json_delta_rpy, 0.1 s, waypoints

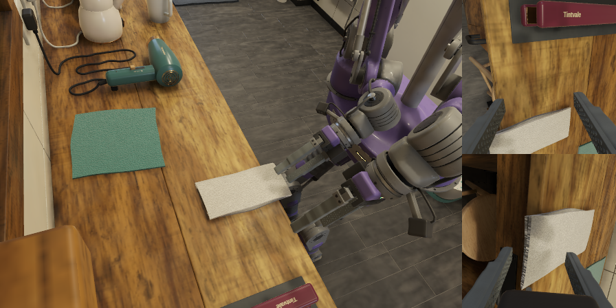R 331 117 850, 77 1 -64, 64 0 77, 60. L 385 277 941, 47 -11 -88, 88 7 46, 78. Camera 665 445 1430, -31 -55 -77, -93 36 11

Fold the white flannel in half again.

{"right": {"position": {"x": 11.2, "y": 0.9, "z": -20.0}, "rotation": {"roll": -0.2, "pitch": 0.5, "yaw": -0.1}}, "left": {"position": {"x": -0.4, "y": -0.6, "z": 0.3}, "rotation": {"roll": 0.2, "pitch": 0.6, "yaw": -0.1}}}
